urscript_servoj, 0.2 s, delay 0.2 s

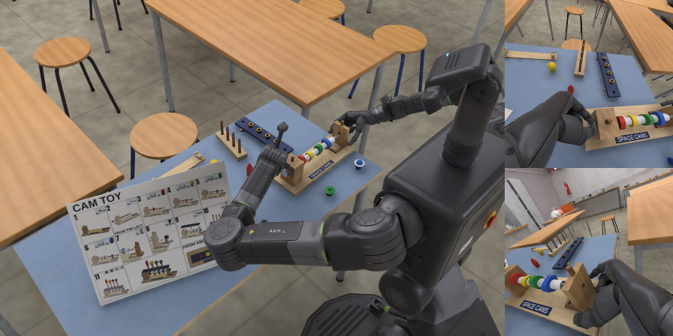R joints 65 65 -102 73 8 34 127, 497 -320 787, -2 82 -57, 100 2 0, 50, tips 15 2 124, 15 91 126, 6 43 74, -10 40 66, -21 39 59. L joints 65 33 -80 101 52 -52 101, 489 -17 846, -17 -69 -71, -92 -14 36, 0, tips 15 -38 125, 16 -56 126, 6 -44 74, -10 -40 66, -21 -39 60. Torso joints 279. Base. Camera -191 741 1878, 52 -47 -72, -68 -74 0
servoj([1.1288, 1.1316, -1.7788, 1.2799, 0.1328, 0.5890, 2.2095]) # right
rq_move(122) # right
set_thumb([0.015, 0.002, 0.124]) # right
set_index([0.015, 0.091, 0.126]) # right
set_middle([0.006, 0.043, 0.074]) # right
set_ring([-0.010, 0.040, 0.066]) # right
set_little([-0.021, 0.039, 0.059]) # right
servoj([1.1387, 0.5676, -1.3988, 1.7552, 0.8991, -0.9160, 1.7598]) # left
rq_move(255) # left
set_thumb([0.015, -0.038, 0.125]) # left
set_index([0.016, -0.056, 0.126]) # left
set_middle([0.006, -0.044, 0.074]) # left
set_ring([-0.010, -0.040, 0.066]) # left
set_little([-0.021, -0.039, 0.060]) # left
set_torso([0.279])
set_base([0.000, 0.000, 0.0000])

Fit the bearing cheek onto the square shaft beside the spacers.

servoj([1.1297, 1.1301, -1.7778, 1.2884, 0.1329, 0.5805, 2.2098]) # right
rq_move(157) # right
set_thumb([0.015, 0.010, 0.124]) # right
set_index([0.015, 0.084, 0.126]) # right
set_middle([0.006, 0.043, 0.075]) # right
rq_move(254) # left
set_thumb([0.016, -0.038, 0.125]) # left
set_middle([0.006, -0.044, 0.075]) # left
set_base([0.000, 0.000, -0.0002])
